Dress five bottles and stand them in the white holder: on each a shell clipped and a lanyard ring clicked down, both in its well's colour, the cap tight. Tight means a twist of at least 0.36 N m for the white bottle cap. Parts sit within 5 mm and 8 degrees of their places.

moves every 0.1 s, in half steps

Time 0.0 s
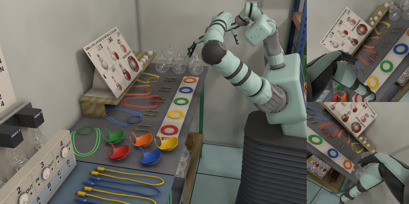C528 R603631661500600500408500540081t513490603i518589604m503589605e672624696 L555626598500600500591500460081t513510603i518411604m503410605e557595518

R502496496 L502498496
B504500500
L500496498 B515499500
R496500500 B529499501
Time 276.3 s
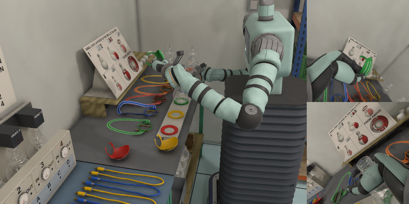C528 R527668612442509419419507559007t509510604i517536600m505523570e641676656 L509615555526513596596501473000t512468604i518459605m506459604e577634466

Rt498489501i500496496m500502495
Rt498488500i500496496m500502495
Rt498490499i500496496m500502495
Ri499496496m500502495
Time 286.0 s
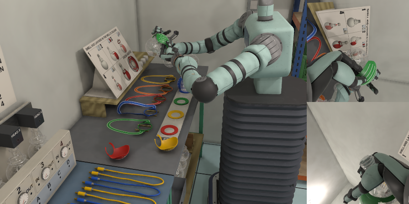C528 R509596620519437425405468504022t506493604i517529562m505526564e583643689 L513611602496444583578446467005t512475604i518458606m502457604e544619488

L504500496i499495500
L505504490
L505508484t500499499
L503510480t500498500i500498500m500498500
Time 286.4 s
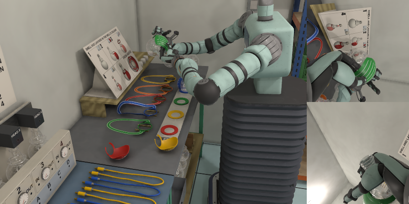C528 R510596620519436425405468503022t506493604i517529562m505526564e583643689 L513613600496444583577446467010t512475603i517452606m501453605e546620486

L503512476t500497500i501498500m501498500
L504516472
R502496500500500502500 L504516470
L505508482i501499500m501500500
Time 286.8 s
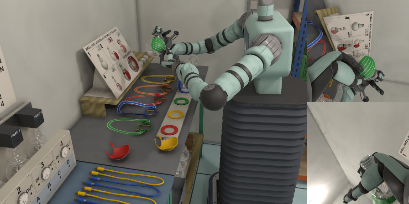C528 R510595620519436426405468503022t506493604i517529562m505526564e583643689 L514617594496444583577446467009t512472604i518450606m502451605e551623481

L504502494t501500501m502499500
R502498502 L502498500i501499500
Li501500500
Lm501499500
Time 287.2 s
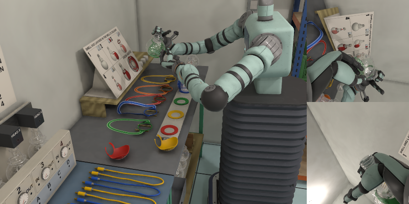C528 R509596620519436426405468503022t506493604i517529562m505526564e583643689 L514617594497444583577446467010t512473605i519449606m504450605e552624481

hold
hold
hold
L504496502
